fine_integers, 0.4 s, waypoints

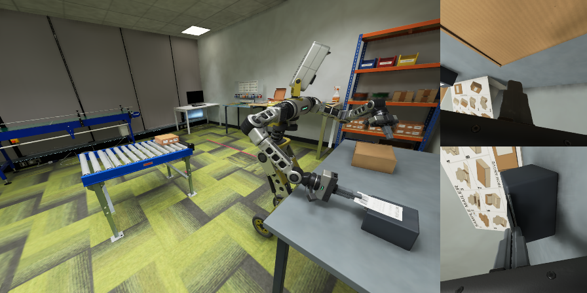R 495 -461 882, 96 23 -14, -13 -3 -99, 0. L 532 91 969, 46 -48 -74, 72 69 0, 0. Base. Camera 515 -1115 1282, -70 62 -36, 68 73 -6
49513,-46138,88226,-14227,11209,-9728,3,53200,9092,96914,9552,22504,-3657,0,0,0,0

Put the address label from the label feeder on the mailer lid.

43828,-44053,92264,-14274,11166,-9679,0,53093,9107,97026,9554,22489,-3646,0,-12,15,1
